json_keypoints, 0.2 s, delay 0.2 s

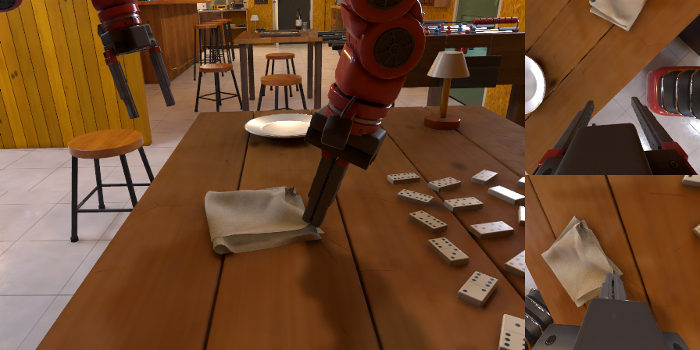R 552 -405 29, -10 30 -95, 29 -90 -31, 2. L 541 -23 120, 10 -24 -97, -99 -10 -8, 70. Camera 176 -720 289, 62 68 -38, 73 -68 -3
{"right": {"points": [563.3, -441.1, 142.8, 548.7, -395.7, 32.1, 555.0, -415.3, 25.4]}, "left": {"points": [528.8, 5.7, 236.1, 496.4, -27.4, 116.6, 585.6, -18.7, 123.8]}}

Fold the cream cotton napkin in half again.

{"right": {"points": [561.1, -440.9, 142.2, 546.5, -396.1, 31.4, 552.3, -414.1, 25.1]}, "left": {"points": [529.0, 5.5, 235.9, 496.4, -27.8, 116.5, 585.7, -19.1, 123.6]}}
